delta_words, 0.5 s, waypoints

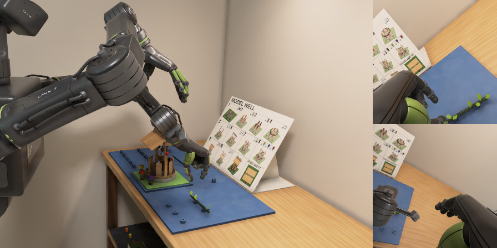R -59 209 1033, 0 100 0, 99 0 15, 96, tips 15 -12 123, 21 106 124, 4 106 125, -13 107 122, -28 104 102. L 54 494 1180, 4 100 2, -90 5 -43, 13, tips 15 -27 124, 15 -67 125, 6 -43 74, -11 -40 66, -21 -39 60. Base. Camera 601, 1 26 96, 100 -4 0

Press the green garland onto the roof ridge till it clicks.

R up 1 tipaway 0t500500500 L right 12 down 46 near 21 tipaway 0 open 1t500500500i500501499m500500500r500500500l500500499 B500500500
